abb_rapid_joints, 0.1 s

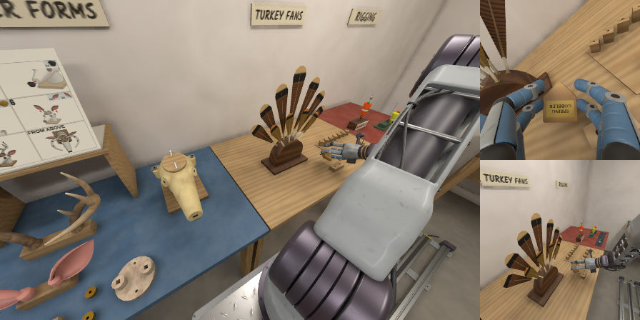R joints 78 52 97 82 58 -17, 607 -576 93, 86 -1 -51, -31 -80 -51, 44, tips 18 -30 147, 18 30 146, -18 34 147, -18 -34 147. Torso joints 430. Base. Camera 276 147 590, 65 -38 -65, -51 -86 0
MoveAbsJ [78.4,51.5,97.2,82.3,57.9,-16.6], vmax, fine, tool0;
g_MoveTo 43.8;
Set_thumb [18.2,-29.8,146.7];
Set_index [18.4,30.0,146.4];
Set_middle [-18.4,33.8,147.0];
Set_ring [-18.4,-34.3,147.1];
Set_torso [430.0];
Set_base [0.0,0.0,0.0];

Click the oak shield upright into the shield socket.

MoveAbsJ [78.1,50.2,99.3,83.2,57.3,-8.4], vmax, fine, tool0;
g_MoveTo 44.3;
Set_thumb [18.2,-30.1,146.8];
Set_index [18.4,30.3,146.5];
Set_middle [-18.4,6.3,139.0];
Set_ring [-18.4,-5.8,139.1];
Set_base [0.0,0.1,0.0];
